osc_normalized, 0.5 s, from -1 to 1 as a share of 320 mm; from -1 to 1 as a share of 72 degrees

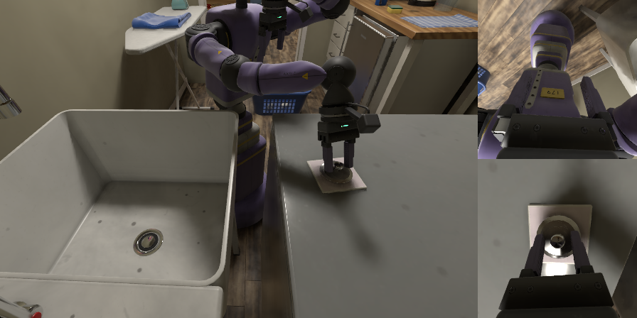R 581 -198 332, 41 -22 -88, -47 -88 0, 36. L 226 -23 448, 0 0 -100, 0 -100 0, 68. Camera 696 -574 665, -55 48 -68, 67 74 -2

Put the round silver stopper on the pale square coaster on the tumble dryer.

[-0.013, 0.008, 0.097, 0.002, 0.002, 0.000, -0.99, 0.000, 0.000, 0.000, 0.000, 0.000, 0.000, -1.00]
